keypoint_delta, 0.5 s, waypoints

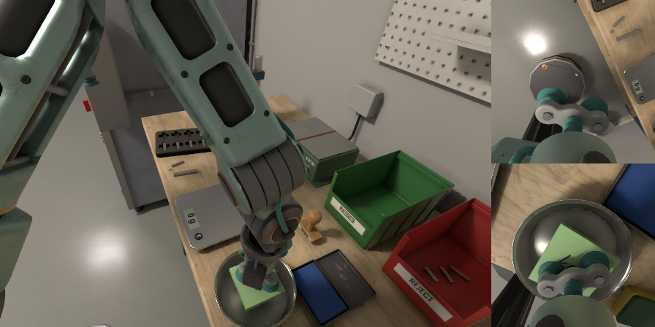R 45 444 219, 0 100 0, 95 0 -32, 0. L -325 211 504, 0 100 0, 95 0 -32, 40. Camera 501, 3 63 78, 100 -5 0

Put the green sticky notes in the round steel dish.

R500508500500500501500500501 L500500500
